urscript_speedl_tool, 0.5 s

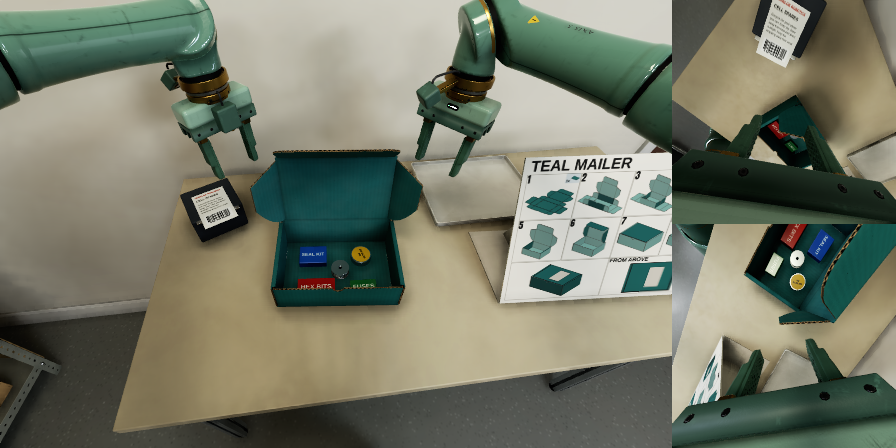R 184 355 447, -9 99 -8, -74 -1 67, 59. L -180 353 440, 9 99 -7, 72 -1 70, 60. Base. Head 0 50. Camera 607, 0 77 64, 100 0 0

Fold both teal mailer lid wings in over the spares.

speedl(in_tool([-0.014, 0.040, 0.039, 0.04, 0.33, 0.33]), a=5) # right
rq_move(117) # right
speedl(in_tool([0.015, 0.040, 0.038, 0.05, -0.35, -0.33]), a=5) # left
rq_move(116) # left
set_base([0.000, 0.000, 0.000])
set_head([0.00, 0.00])
